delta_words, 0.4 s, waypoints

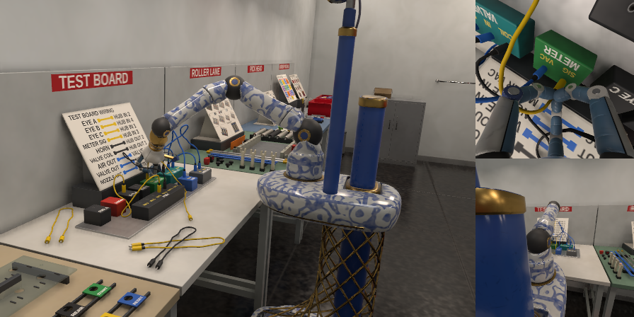R -347 501 1667, -30 84 46, -50 27 -82, 1, tips 0 -8 133, 6 4 129, -7 8 135. Base. Camera 597, 1 25 97, 100 -5 0

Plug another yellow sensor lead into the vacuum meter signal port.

R right 1 down 18 tipnear 2 tipright 2 open 2t500515488i489493490m520484480 B500500500
